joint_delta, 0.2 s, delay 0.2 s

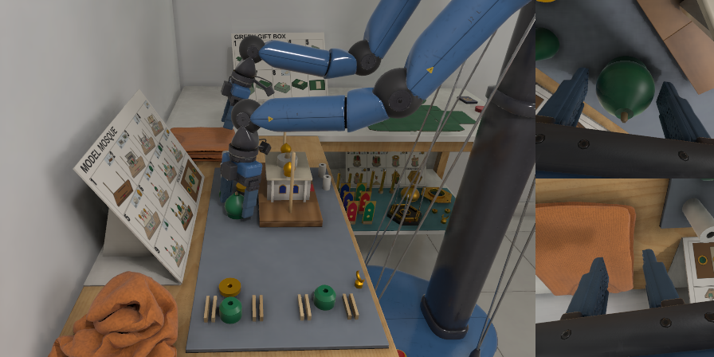R joints -1 18 82 3 -81 -9, 624 -196 128, 34 6 -94, -17 98 0, 40. L joints -15 25 57 -8 -77 57, 590 114 37, 13 11 -98, -65 76 0, 76. Torso joints 785. Base. Camera 556 904 574, -4 -86 -51, -100 4 2

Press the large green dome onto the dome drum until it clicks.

L500502494500504500471 B500500500
